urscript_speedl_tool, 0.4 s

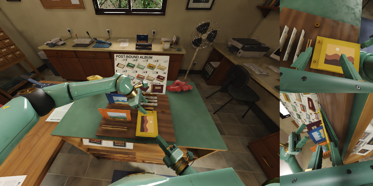R 98 520 167, -54 16 83, 2 98 -18, 20. L 31 448 325, 56 82 -5, -8 -1 -100, 70. Base. Head -7 46. Camera 570, 0 72 70, 100 0 0

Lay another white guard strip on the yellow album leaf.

speedl(in_tool([0.068, -0.065, -0.093, -0.06, -0.18, -0.30]), a=5) # right
rq_move(208) # right
speedl(in_tool([0.000, 0.000, 0.000, 0.00, 0.00, 0.00]), a=5) # left
rq_move(93) # left
set_base([0.000, 0.000, 0.000])
set_head([0.00, 0.00])
